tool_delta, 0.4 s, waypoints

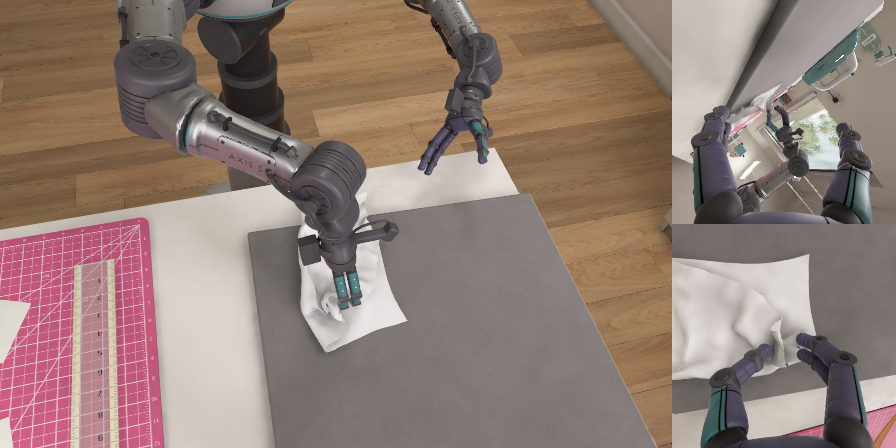R 29 602 330, 13 98 -18, 27 -21 -94, 20, tips 0 -16 96, 8 15 97, -8 15 97. L 183 590 528, -28 29 -91, 62 -67 -41, 83, tips 0 50 95, 8 -49 96, -8 -49 96. Camera 1510, 3 82 58, 100 -3 0

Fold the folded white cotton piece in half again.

R499498509500500500501t500499500i500500500m500501500 L500500500t500500500i500500500m500500500
